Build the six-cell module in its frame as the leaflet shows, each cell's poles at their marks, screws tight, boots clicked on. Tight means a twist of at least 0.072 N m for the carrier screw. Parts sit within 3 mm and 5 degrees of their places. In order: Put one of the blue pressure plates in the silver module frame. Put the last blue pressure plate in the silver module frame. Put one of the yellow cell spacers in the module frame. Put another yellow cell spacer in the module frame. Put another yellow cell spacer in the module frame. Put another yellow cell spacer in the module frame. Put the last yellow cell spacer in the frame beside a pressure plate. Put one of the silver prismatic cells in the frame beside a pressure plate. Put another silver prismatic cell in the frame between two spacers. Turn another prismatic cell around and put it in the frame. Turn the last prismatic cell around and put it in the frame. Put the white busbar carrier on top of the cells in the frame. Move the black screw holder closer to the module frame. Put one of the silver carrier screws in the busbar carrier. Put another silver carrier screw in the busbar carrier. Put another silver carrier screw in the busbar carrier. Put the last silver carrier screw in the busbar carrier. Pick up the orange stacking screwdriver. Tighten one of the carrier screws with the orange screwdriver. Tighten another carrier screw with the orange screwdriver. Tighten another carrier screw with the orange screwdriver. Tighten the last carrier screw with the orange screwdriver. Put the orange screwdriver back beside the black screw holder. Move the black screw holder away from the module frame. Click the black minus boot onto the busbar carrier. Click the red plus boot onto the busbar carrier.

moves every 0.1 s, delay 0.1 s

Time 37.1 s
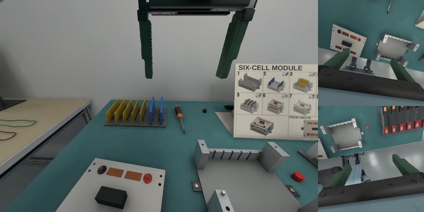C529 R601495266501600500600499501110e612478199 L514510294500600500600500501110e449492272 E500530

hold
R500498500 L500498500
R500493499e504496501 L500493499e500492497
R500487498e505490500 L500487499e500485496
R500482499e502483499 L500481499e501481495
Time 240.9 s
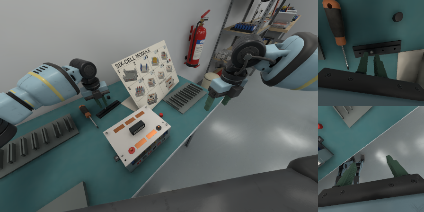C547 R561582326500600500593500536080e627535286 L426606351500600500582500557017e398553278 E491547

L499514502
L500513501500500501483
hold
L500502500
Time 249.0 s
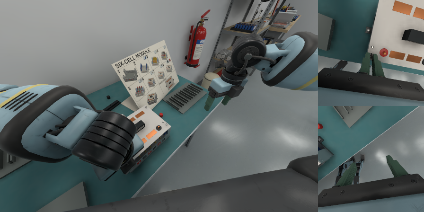C547 R561582326500600500593500536080e627535286 L476593277486598515571499570008e407536284 E491547

hold
hold
hold
hold
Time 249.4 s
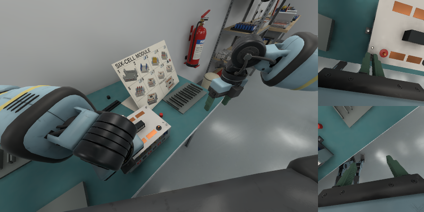C547 R561582326500600500593500536080e627535286 L476593277486598516571499570008e407537284 E491547

L501501499
L501498499
L501494499500500500500
L500491500
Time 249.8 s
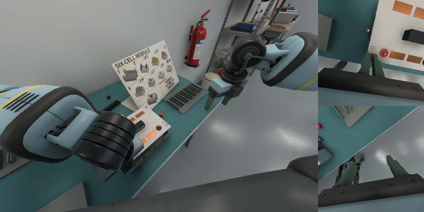C547 R561582326500600500593500536080e627535286 L476593277486598515571499570008e407536284 E491547

hold
hold
L500500500
hold
hold
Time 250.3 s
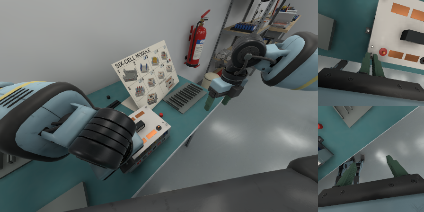C547 R561582326500600500593500536080e627535286 L476590277486598515571499570008e407535284 E491547

L500501499498500498500
L500501499496500496500
L500501499496499496500
L501502500497499497500
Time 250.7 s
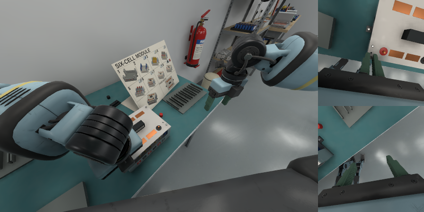C547 R561582326500600500593500536080e627535286 L476591277490599512571499570008e405536283 E491547

L501505500498500499500
L500507500
L500507500
L500506499
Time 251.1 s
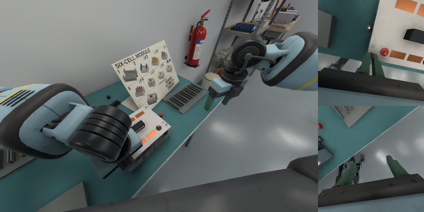C547 R561582326500600500593500536080e627535286 L476593277491599509571500571008e404539282 E491547

L500504499
hold
hold
L501500499
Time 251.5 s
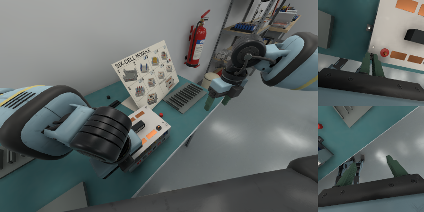C547 R561582326500600500593500536080e627535286 L476593277491599510571499571008e404539282 E491547

L501496499
L500492500
L500491500
L500495500
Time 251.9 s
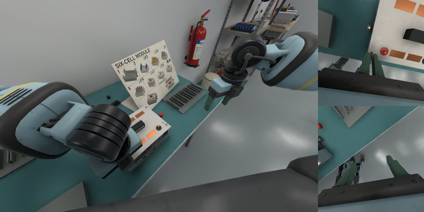C547 R561582326500600500593500536080e627535286 L476591276491599509571500570008e404538282 E491547

hold
hold
L500500500497500497500
L501500500495500495500
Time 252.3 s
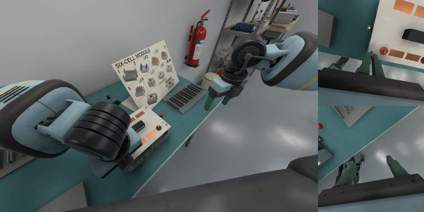C547 R561582326500600500593500536080e627535286 L476590276492599509571500570008e404537282 E491547

L500500500495500494500
L500500500495501494500
hold
L501500500499500499500
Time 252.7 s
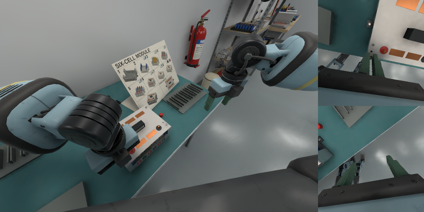C547 R561582326500600500593500536080e627535286 L476590276501600501572499570008e399540279 E491547

hold
hold
L500501499
L500502499500499501500
L500505499
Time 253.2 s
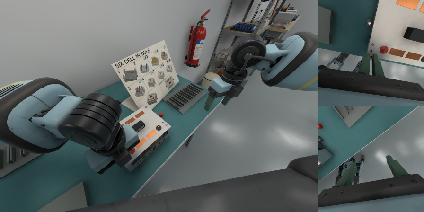C547 R561582326500600500593500536080e627535286 L476590276501600501571499570008e399541279 E491547

L500507499
L500507499
L500507500
hold
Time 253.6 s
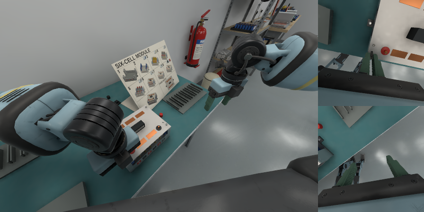C547 R561582326500600500593500536080e627535286 L476593276500600501571500571008e399542280 E491547

hold
L500495500
L499489500
L495486502
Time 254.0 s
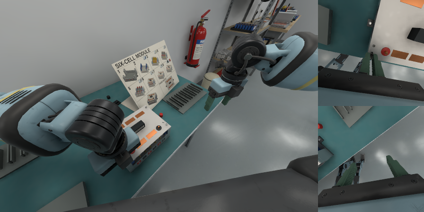C547 R561582326500600500593500536080e627535286 L476593276500600501571500571008e399542280 E491547

L489487503
L477491507
L465497509e467498475
L456500512e459500466
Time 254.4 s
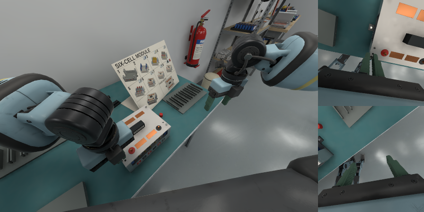C547 R561582326500600500593500536080e627535286 L471588278500600501571500571008e393539276 E491547

L452500513
L450500514499500500500
L450499514
L451499514
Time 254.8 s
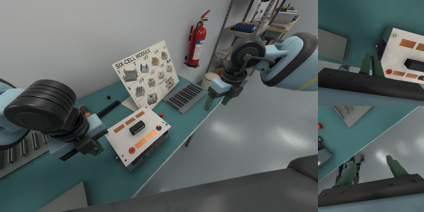C547 R561582326500600500593500536080e627536287 L450588283501600500571500571008e377541259 E491547

L453501514
L461507511
L472516508
L484529504
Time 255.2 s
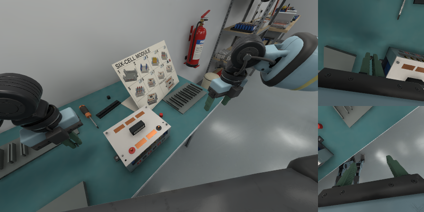C547 R561582326500600500593500536080e627536287 L430589289501600500571500571008e367543244 E491547

L494540501e498512495
L499544500e500514498
L500542500e501514500
L500534499
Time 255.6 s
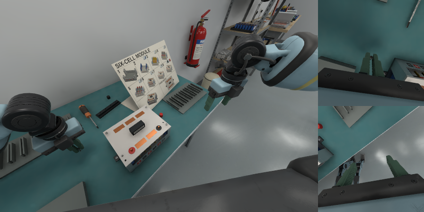C547 R561582326500600500593500536080e627535286 L426605290500600499571500571008e366548241 E491547

L500524499
L500514500
L500509500500500500518
L500504500
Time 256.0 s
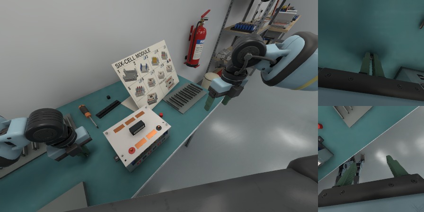C547 R561582326500600500593500536080e627535286 L426616290500600500571500571008e366552241 E491547

hold
hold
L500499500
L500494500
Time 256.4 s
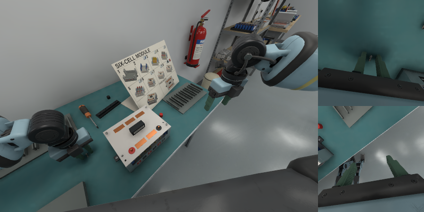C547 R561582326500600500593500536080e627535286 L426617290500600500571500571026e366552241 E491547

L500487500500501500500
L500483500500504500500
L500483501500508500500
L500490500500518500500
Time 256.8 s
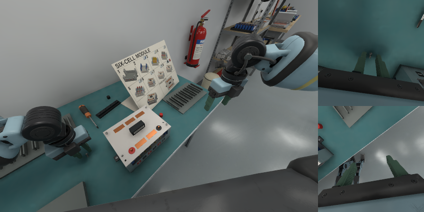C547 R561582326500600500593500536080e627535286 L426611290500600500574500567026e366550241 E491547

L500497500500529500500
L500500500500540499500
L500500500500548499500e500496500
L500499500500552500500
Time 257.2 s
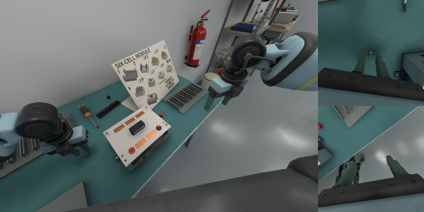C547 R561582326500600500593500536080e627535286 L426609290500600500595500533026e366550241 E491547

L501499500500553500500
L501500500500553499500
L500500500500553499500e500497500
L499500500500554500500
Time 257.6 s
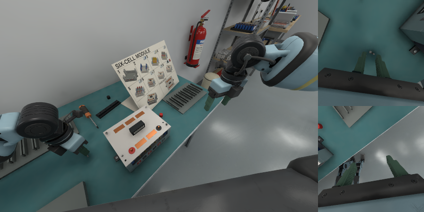C547 R561582326500600500593500536080e627536287 L426609290500600500589500455026e366549241 E491547

L500500500500554500500
L500500500500553499500
L500499500500553499500e500497500
L500500500500553500500
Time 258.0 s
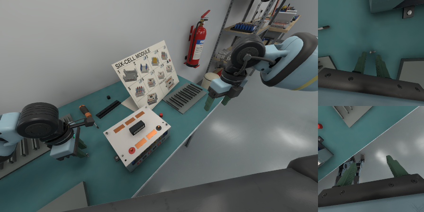C547 R561582326500600500593500536080e627536287 L426610290500600500528500404026e366549241 E491547

L500500500500552500500
L500500500500547499500e500497500
L500500500500540499500
L500499500500528500500
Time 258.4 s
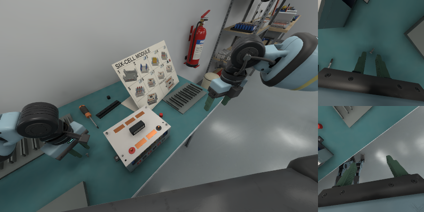C547 R561582326500600500593500536080e627536287 L426610290500600500453500411026e366548241 E491547

L500500500500517500500
L500500500500508500500
L499500500500502500500
hold
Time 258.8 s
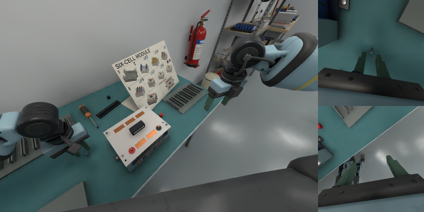C547 R561582326500600500593500536080e627536287 L426610290500600500429500429026e366548241 E491547

hold
L499505501500500500500
L498511502500501500500
L498515503500502500500
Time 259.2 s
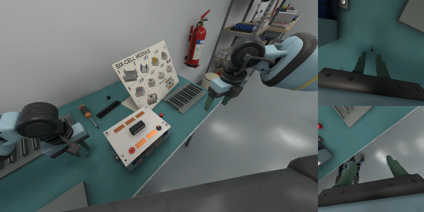C547 R561582326500600500593500536080e627536287 L425610290500600500429500430026e366548241 E491547

L498516503501502500500
L498514501
L499509501
L500504500
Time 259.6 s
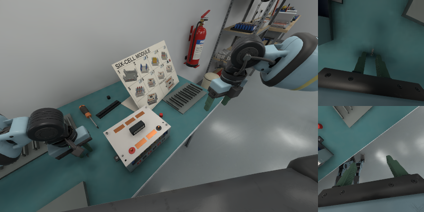C547 R561582326500600500593500536080e627536287 L425617291500600500427500432026e366551241 E491547

L500501500
L500501500500500500474
hold
hold
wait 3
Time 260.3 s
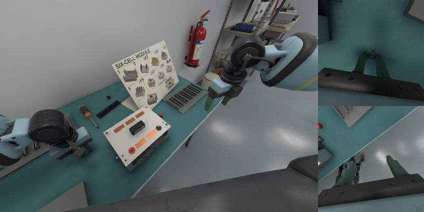C547 R561582326500600500593500536080e627536287 L425618291500600501427500431026e366551242 E491547

hold
hold
L499500499
L499496499
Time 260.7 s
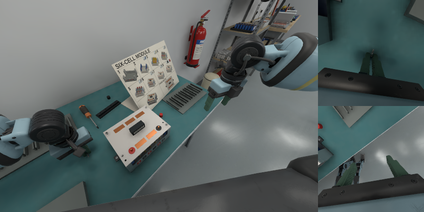C547 R561582326500600500593500536080e627536287 L425618291500600501427500431008e366551241 E491547

L500490500
L500483501
L500477500
L500469500e499484500
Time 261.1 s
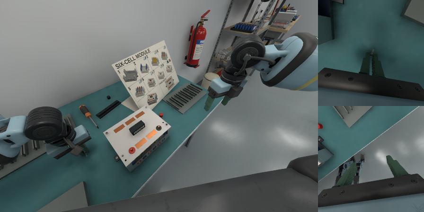C547 R561582326500600500593500536080e627536287 L424614291500600500427500431008e366550241 E491547

L501464501e499484500
L500471501e500491500
L500482500e499493499
L500493500
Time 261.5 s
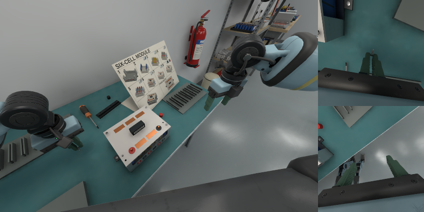C547 R561582327500600501593500536080e627536287 L424600291500600501427500431008e366544241 E491547

hold
hold
L500500500
L500499500
L500493500
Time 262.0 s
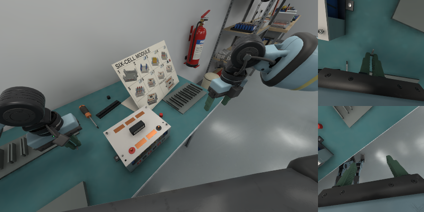C547 R561582326500600500593500536080e627536287 L425598291500600500427500431008e366543241 E491547

L500486500
L500475500
L500468501
L500472501
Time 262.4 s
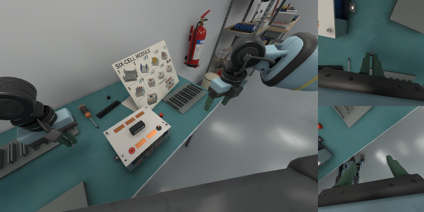C547 R561582326500600500593500536080e627536287 L425589291500600501427500431008e366541241 E491547

L500482500
L500491500
hold
hold
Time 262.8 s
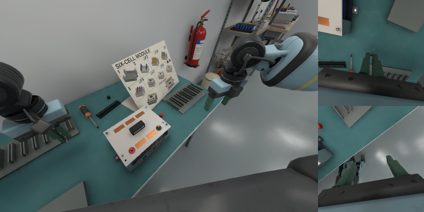C547 R561582326500600500593500536080e627536287 L425582291500600500427500432008e366538241 E491547

hold
B500498503
B500492513
B499483526
B499476537
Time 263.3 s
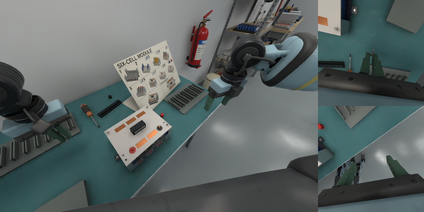C547 R561582326500600500593500536080e627536285 L425583291500600500427500432008e366538243 E491547

B499472542
B499472543
B499475539
B499481530
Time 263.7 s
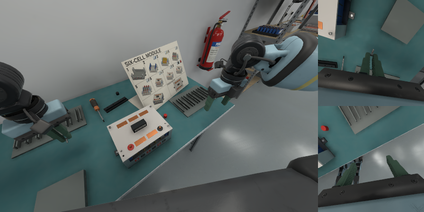C547 R561582326500600500593500536080e626536285 L424583291500600500427500432008e365538243 E491547

B500489517
hold
hold
hold
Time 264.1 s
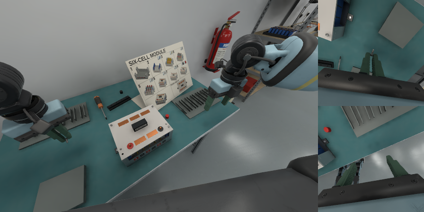C547 R561582326500600500593500536080e626536287 L424583291500600500427500432008e366538241 E491547

hold
hold
hold
hold
